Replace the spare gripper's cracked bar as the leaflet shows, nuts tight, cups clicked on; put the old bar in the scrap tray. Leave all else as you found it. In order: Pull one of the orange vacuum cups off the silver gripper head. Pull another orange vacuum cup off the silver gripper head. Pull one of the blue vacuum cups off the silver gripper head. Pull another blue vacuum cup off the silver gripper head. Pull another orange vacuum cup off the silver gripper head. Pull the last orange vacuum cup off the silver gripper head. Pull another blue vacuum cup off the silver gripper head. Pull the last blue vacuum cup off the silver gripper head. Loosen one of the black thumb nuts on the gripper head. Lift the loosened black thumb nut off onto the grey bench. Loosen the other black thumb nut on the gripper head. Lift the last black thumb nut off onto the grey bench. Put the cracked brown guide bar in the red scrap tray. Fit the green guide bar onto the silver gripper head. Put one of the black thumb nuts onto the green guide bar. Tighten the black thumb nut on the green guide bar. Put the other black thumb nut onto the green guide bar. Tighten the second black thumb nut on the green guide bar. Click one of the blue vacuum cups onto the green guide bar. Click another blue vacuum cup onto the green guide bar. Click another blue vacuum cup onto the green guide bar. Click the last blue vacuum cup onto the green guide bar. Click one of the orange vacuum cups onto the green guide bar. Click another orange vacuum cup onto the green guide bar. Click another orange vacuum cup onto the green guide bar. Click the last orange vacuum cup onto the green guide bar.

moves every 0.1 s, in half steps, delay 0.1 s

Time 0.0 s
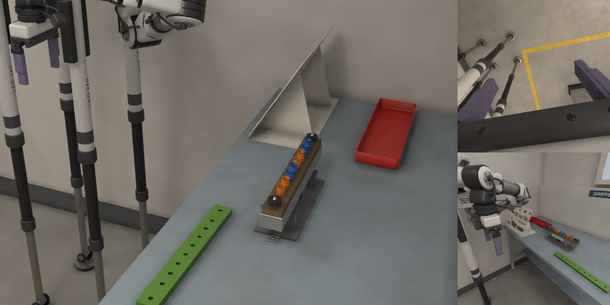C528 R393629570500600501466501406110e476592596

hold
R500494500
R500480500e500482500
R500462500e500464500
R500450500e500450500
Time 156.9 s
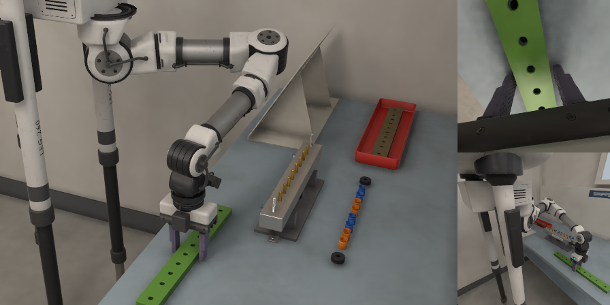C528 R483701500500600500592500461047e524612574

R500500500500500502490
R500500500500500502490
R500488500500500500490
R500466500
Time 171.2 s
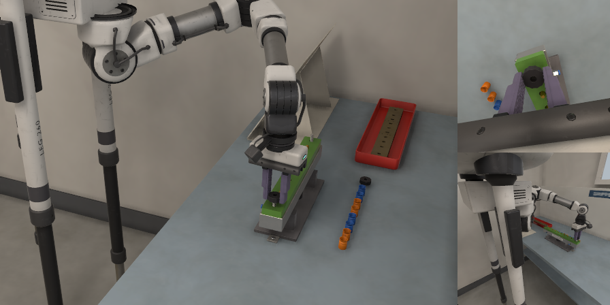C528 R528673512500600500411500545027e516591598

hold
R500504500500502498500
hold
hold
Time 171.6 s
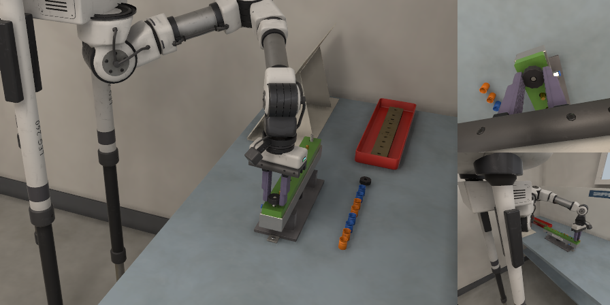C528 R528674512500600500411500546027e516591598

R500504500500544498500
R500504500502588498500
R500504500502616500500
R500504500502618500500
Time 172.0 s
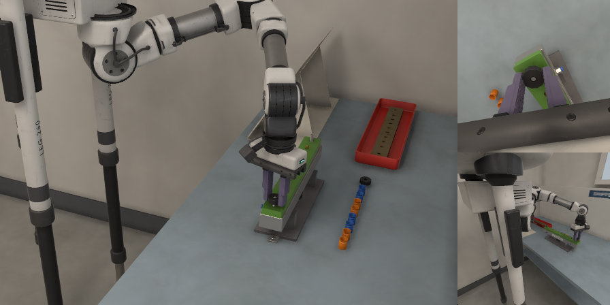C528 R528674512500600500427500568027e517592599

R500504500502618500500
R498504500502618500500e503522505
R498504500502618500500
R498504500502620500500
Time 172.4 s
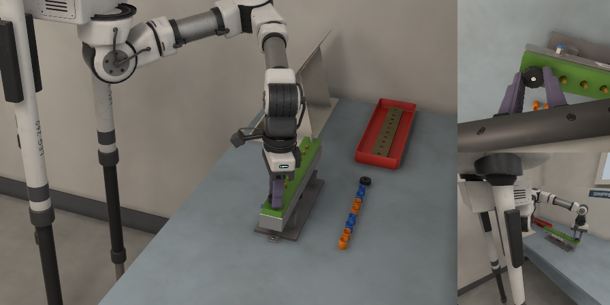C528 R528674512500600500498500600027e517596599

R498504502502620500500
R498504502504618499500
R498504502504618497500
R498504502504618497500
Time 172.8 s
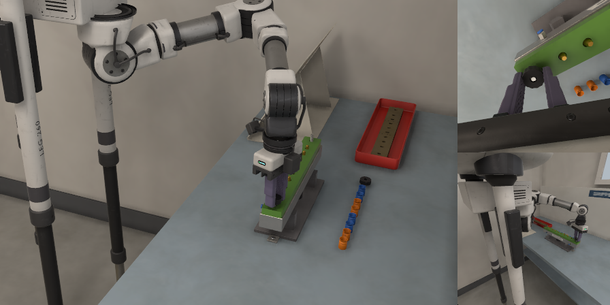C528 R528674512500600499571501570027e517599600

R501504504504618497500
R501504504504618499500
R501504504504620497500e502518502
R501504504504620497500
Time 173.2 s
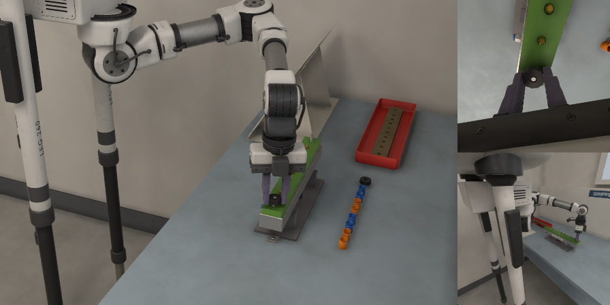C528 R528674511499600499600501498027e518601601

R501504504504618497500
R503504504504618497500
R503504504504618497500
R503504504502618498500
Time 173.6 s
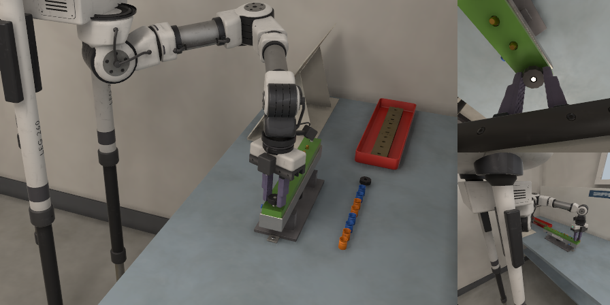C528 R527674512499600499567500426027e518604601

R503504504502618498500
R505504503504618497500
R504504501504618497500
R504504501502618498500
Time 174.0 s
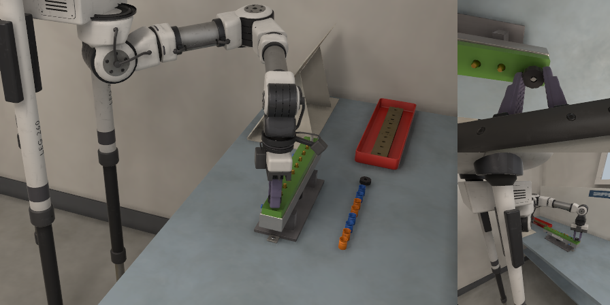C528 R527674512499600500493499400027e518605601

R504504501502618498500
R504504501502612498500e502514498
R504504501502574498500
R504504499502532498500
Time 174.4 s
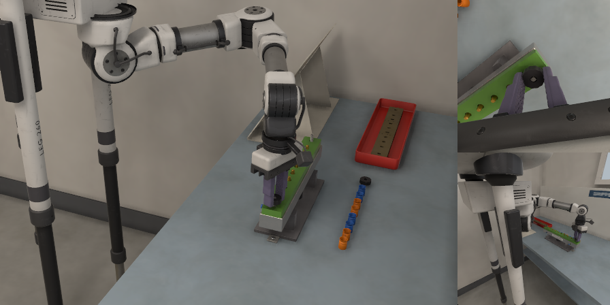C528 R527674512499600500424499434027e518606602

hold
hold
R500500500500500500500
hold
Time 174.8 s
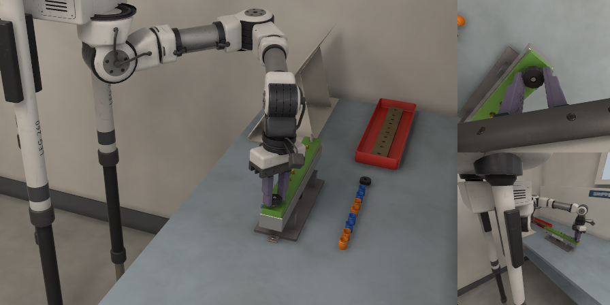C528 R527674512499600500416499446027e518607602

hold
hold
R500500500500500500515
R500500500500500500510
hold
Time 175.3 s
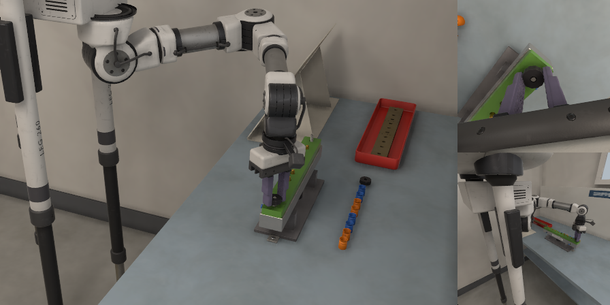C528 R527674512499600500416499446027e518607602

hold
R502502500500498500500
R502502500502464498500
R502502500502422498500
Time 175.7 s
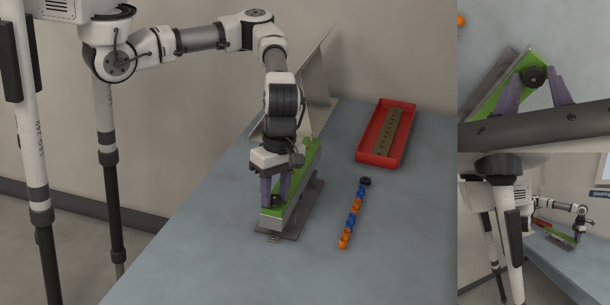C528 R528675512499600500417499444037e518607602

R500500500500392498500
R500500500498384500500
R500500500498382500500
R500500500498382500500
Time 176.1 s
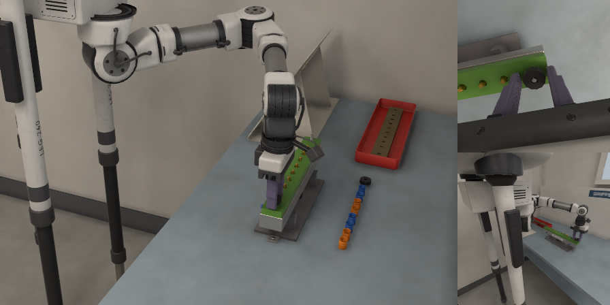C528 R528675512500600500475500403037e518605601

R500500500500384500500
R500500500500384500500
R500500500498384498500
R500500500498382498500
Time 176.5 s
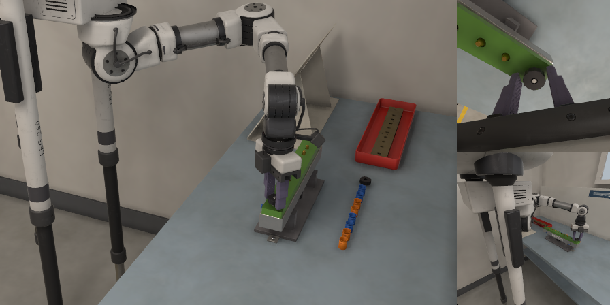C528 R528675512500600501552500415037e518603601

R500500500498382500500
R500500500498384500500e500500500
R500500500498384500500
R500500500498384500500
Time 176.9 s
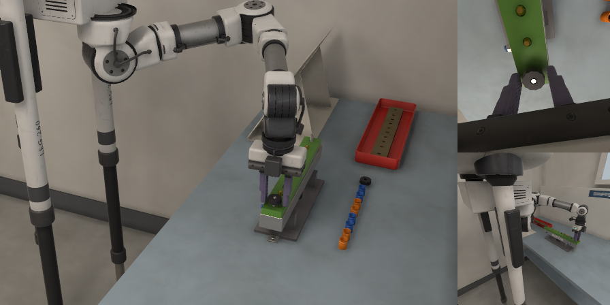C528 R528675512500600500598500478037e518602601

R500500500498382500500
R500500500500382500500
R500500500500382500500
R500500500498384498500
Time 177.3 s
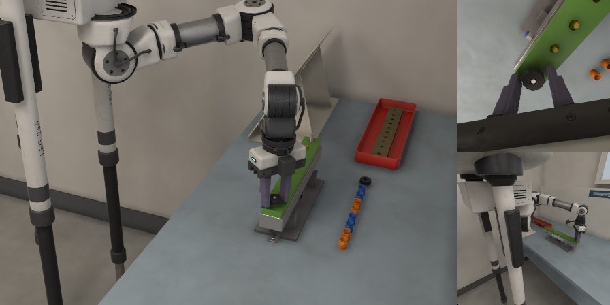C528 R528675512500600501583500556037e518600600

R500500500498384498500
R500500500498384500500
R500500498498382500500
R500500500498382500500
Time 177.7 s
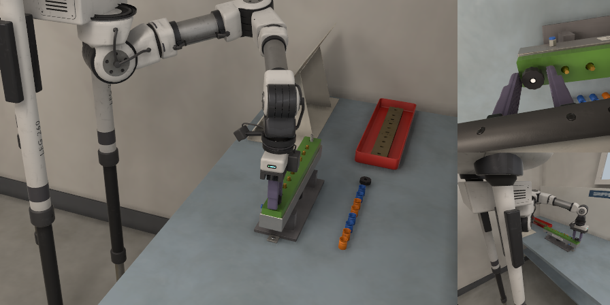C528 R528675512500600500517500598037e517597600

R500500500500384500500
R500498500500384500500
R500500500498384500500
R500500500498386500500
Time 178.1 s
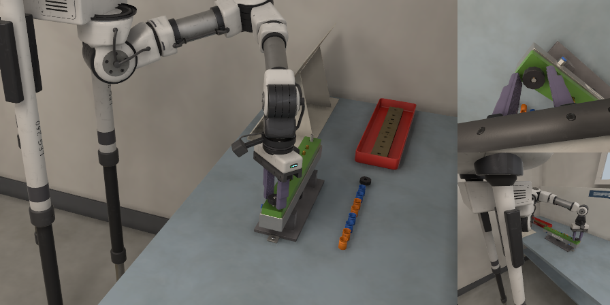C528 R528675512500600500441500581037e517594599

R500500502500418500500
R500498500500462500500
R500500500
R500500500500500500500
